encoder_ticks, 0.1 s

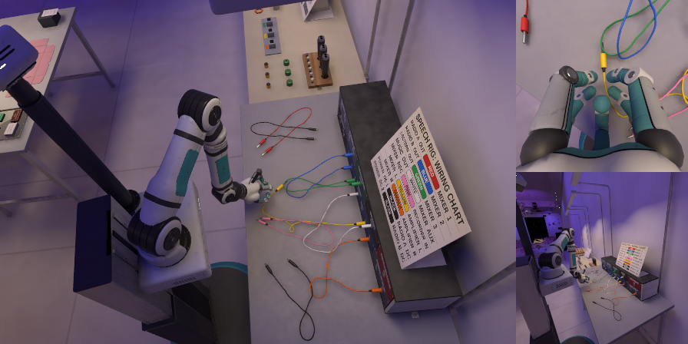R joints -48 56 135 20 -52 149, 399 276 917, 61 27 -74, -31 -78 -54, 27, tips 0 -25 147, 24 -8 146, 11 15 147, 12 -17 93, -18 -6 147. Torso joints 876. Base. Camera 360 -472 2225, 2 54 -84, 96 -23 -13
1502,2682,3584,2278,1456,3747,27,0,-25,147,24,-8,146,11,15,147,12,-17,93,-18,-6,147,876,0,0,2048

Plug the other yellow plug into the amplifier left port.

1528,2695,3554,2249,1466,3735,26,0,-25,147,24,-7,146,10,14,146,12,-17,93,-18,-5,147,876,0,0,2048
